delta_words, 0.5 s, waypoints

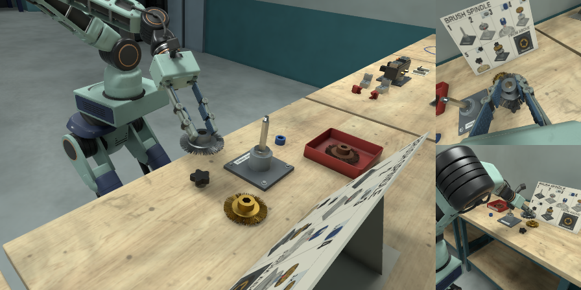R -19 327 618, 45 61 -65, -82 0 -57, 37. Base. Camera 497, 3 51 86, 100 -6 0

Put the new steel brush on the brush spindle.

R right 154 up 44 away 99 ccw 7 close 37
